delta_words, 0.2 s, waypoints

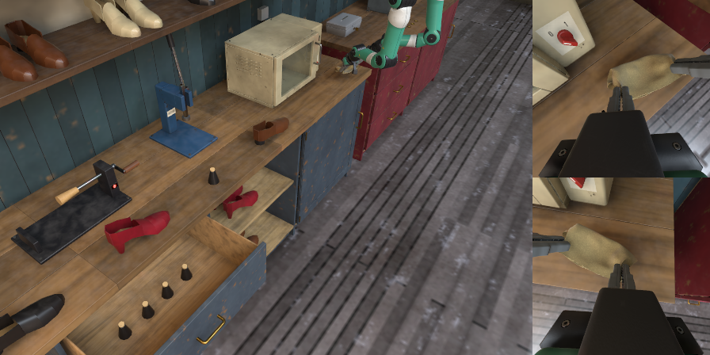R 546 1163 2397, -54 77 34, 53 0 85, 3. L 451 1160 2320, -20 77 61, 95 0 31, 4. Base. Camera 2139, 0 65 76, 100 0 0

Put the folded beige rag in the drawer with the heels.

R right 8 up 21 near 50 tipaway 1 ccw 3 tipleft 4 close 3 L right 9 up 19 near 54 tipaway 2 ccw 5 tipleft 2 open 1 B500500500
